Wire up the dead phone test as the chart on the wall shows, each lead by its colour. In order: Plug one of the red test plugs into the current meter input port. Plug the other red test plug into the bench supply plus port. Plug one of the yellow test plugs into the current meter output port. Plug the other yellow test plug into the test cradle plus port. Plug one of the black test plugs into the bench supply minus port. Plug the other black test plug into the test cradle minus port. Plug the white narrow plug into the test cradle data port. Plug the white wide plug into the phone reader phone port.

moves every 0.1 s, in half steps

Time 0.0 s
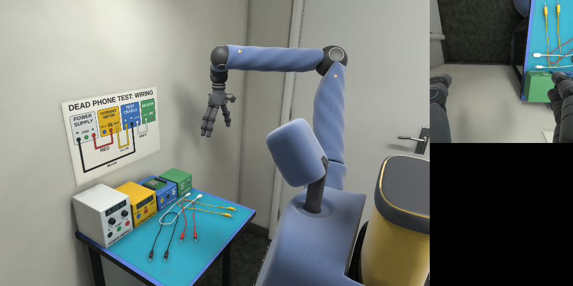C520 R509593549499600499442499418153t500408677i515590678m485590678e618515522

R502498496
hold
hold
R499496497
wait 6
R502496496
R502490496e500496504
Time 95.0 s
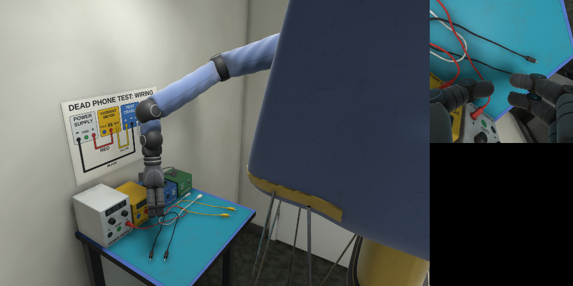C520 R455642449506595471531470410020t500478659i515520660m485520660e513525554

R526494505504466500500
R526492505504466500500
R530494507504464500500
R528496510504464500500
R528496510504464500500
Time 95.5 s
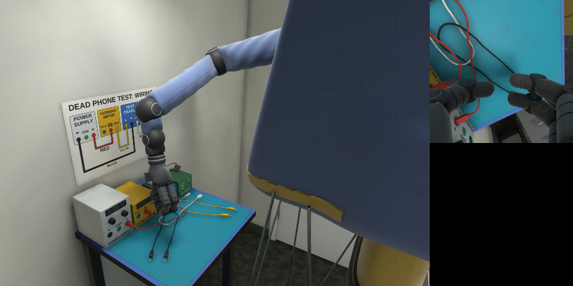C520 R462641452514596477559474424020t500478659i515520660m485520660e509518553

R531496509504464502500e486474496
R530496511504464502500
R529496513504462502500
R531498514504462502500
R533498515504462502500
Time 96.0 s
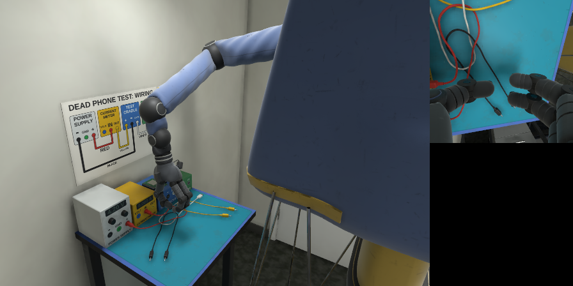C520 R469641456518597485580477445020t500478659i515520660m485520660e506512552

R531498514504462502500
R530498511503462503500
R532500512503464503500
R533500515503464503500
R531500514503462503500e497482501
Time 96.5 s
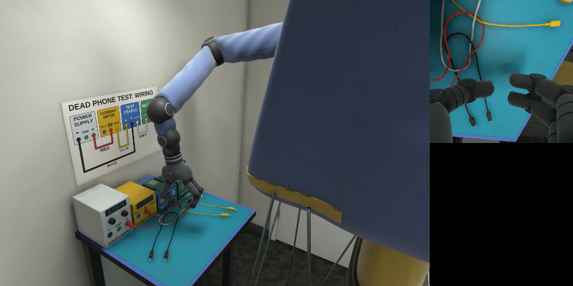C520 R479641461518598494596481479020t500478659i515520660m485520660e505508552

R530502511501462503500
R531502509501462503500
R532500512501462503500
R532500512501462503500
R532502512500464504500
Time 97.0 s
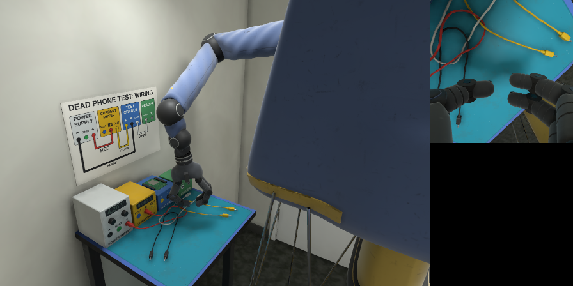C520 R487642465516599500598484514020t500478659i515520660m485520660e505505553

R532504512500464504500e509490509
R532502512500464504500
R532502512501464503500
R532506512501464503500
R530506511498464504500
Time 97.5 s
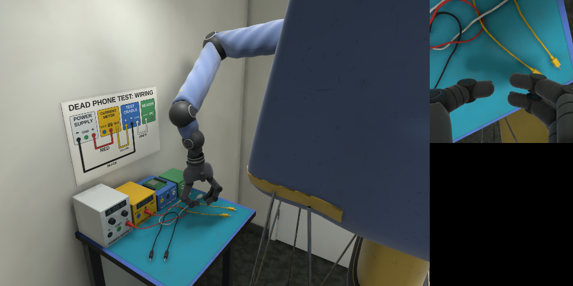C520 R495644469511599505588488546020t500478659i515520660m485520660e507503555

R530506511498464504500
R530506511498466504500
R529508509499466502500
R527508508499466502500e532520521
R527508508498466504500e550536531
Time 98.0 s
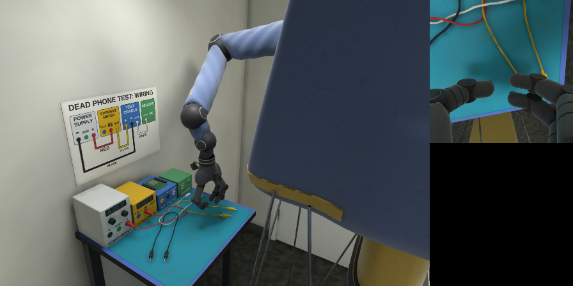C520 R502646472507600506571491570020t500478659i515520660m485520660e513506559

R526510510498468504500
R525510509498470504500
R521508507497470501500
R520512505497470501500e549530527
R519512506499470502500e563546530
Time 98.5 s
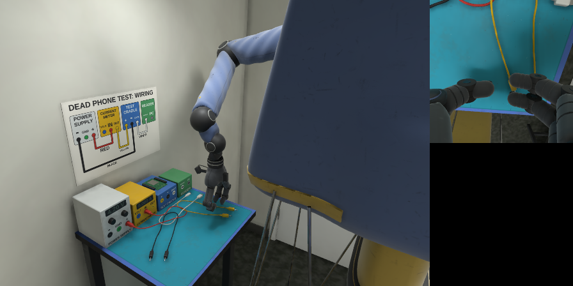C520 R508650475503600505545494589020t500478659i515520660m485520660e522512565

R519512506499470502500
R517514506497472503500
R514516504497474503500
R512514503497474501500
R508514501497474501500
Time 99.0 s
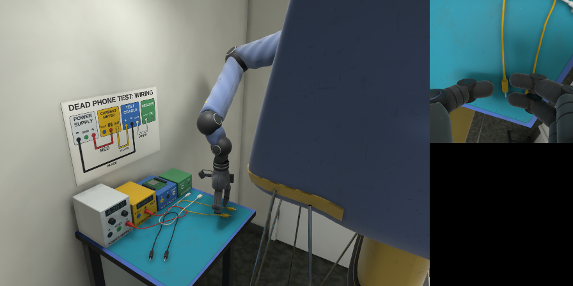C520 R512654477501600503521497598020t500478659i515520660m485520660e532518569

R506514501497476501500
R506514501497478501500e539524515
R504512500497478501500e550536516
R504510500499480502500
R502506501499486502500
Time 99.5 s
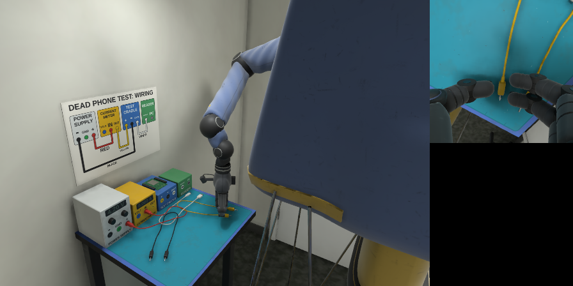C520 R513658478500600501502499600020t500478659i515520660m485520660e539523571

R503508499500490500500
R502506496
R502504496
hold
hold
